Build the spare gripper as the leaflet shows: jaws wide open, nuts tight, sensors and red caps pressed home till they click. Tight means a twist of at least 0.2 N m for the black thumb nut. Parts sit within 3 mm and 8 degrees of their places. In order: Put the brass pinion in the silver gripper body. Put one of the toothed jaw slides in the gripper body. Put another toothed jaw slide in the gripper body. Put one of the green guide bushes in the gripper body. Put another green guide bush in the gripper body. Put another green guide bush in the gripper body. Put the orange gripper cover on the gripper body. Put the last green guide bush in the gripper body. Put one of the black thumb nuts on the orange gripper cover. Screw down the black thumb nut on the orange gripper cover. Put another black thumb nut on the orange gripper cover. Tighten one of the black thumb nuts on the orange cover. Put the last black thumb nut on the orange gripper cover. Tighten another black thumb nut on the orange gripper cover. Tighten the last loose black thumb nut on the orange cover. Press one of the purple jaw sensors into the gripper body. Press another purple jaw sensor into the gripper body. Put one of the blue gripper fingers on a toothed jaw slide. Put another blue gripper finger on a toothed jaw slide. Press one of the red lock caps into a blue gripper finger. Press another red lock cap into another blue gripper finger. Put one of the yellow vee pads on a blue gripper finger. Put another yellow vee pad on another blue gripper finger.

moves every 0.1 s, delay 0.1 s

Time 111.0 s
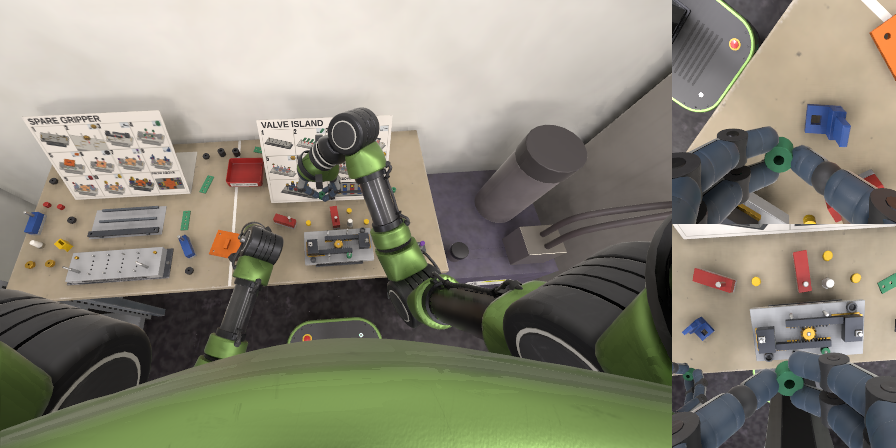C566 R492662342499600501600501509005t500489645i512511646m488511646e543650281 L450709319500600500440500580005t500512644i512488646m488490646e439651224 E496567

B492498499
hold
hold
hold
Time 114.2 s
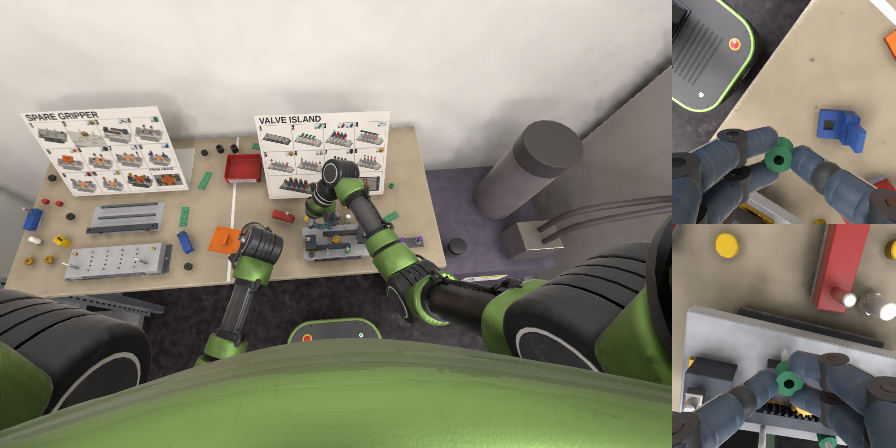C566 R493717344508599493591496542005t500488645i512511646m488511646e543650279 L451709318500600500440500580005t500512644i512488646m488490646e440651220 E496567

R501514500
R501514500
R501509500t500508497i500492497m500494498
R500504500500500500500t500503499i500497499m500498499
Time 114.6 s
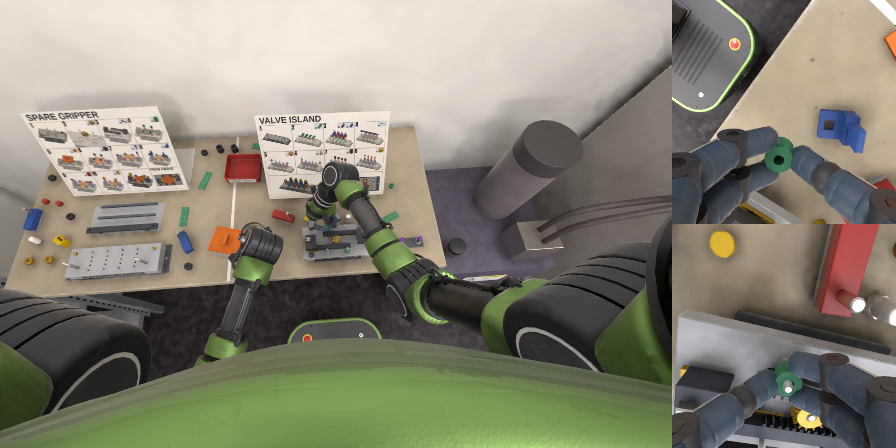C566 R493721344508599493591496542006t500488645i512511646m488510646e543649280 L451709318500600500440500580005t500512644i512488646m488490646e440651220 E496567

Rt500499500i500501500m500501500
Rt500498500i500503500m500502500
Rt500497500i500504500m500504500
Rt500496500i500505500m500504500
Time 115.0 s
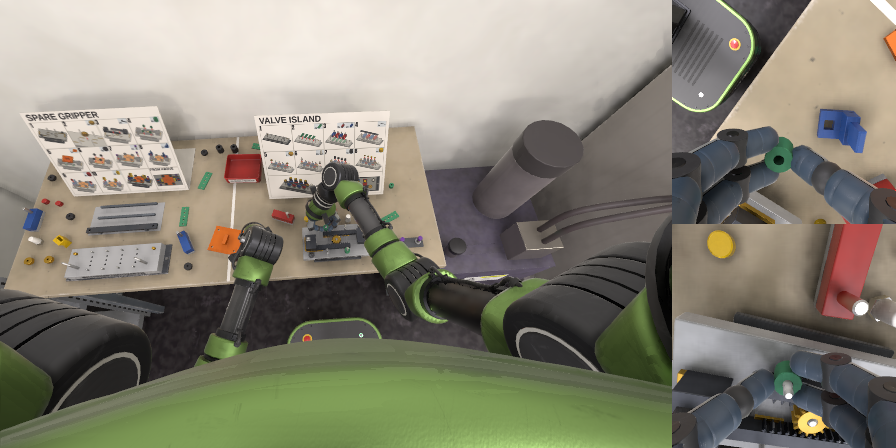C566 R493722344508599493591496542011t500485645i512514646m488513646e543649280 L451709318500600500440500580005t500512644i512488646m488490646e440651220 E496567

Rt500492499i500507500m500509500
Rt500494500m500507501
hold
Ri500502501
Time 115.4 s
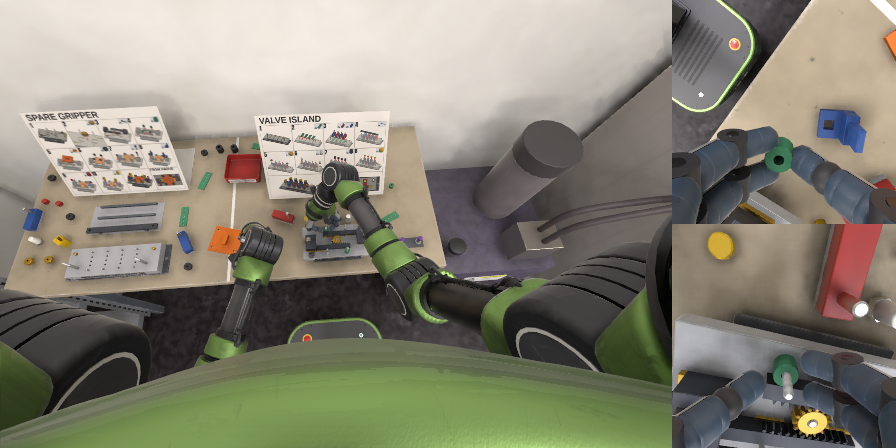C566 R493722344508599493591496542024t500479645i512519646m488520646e543649280 L451709318500600500440500580005t500512644i512488646m488490646e440651220 E496567

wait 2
R501482499500501500500 L508499500500484500500t500491497
R505465500500504500500 L515499501501467500500
R522458506502515500500 L520498502504456499500
R543464512503526500500 L521498501508453498500
